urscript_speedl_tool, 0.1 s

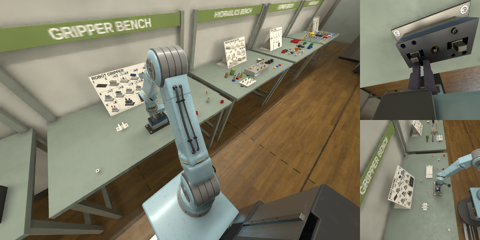R -168 568 538, -1 100 1, 84 0 54, 7. Base. Camera 665, 0 73 68, 100 0 0

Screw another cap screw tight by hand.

speedl(in_tool([0.008, -0.001, -0.005, 0.00, 0.01, 1.90]), a=5)
rq_move(255)
set_base([0.000, 0.000, 0.00])
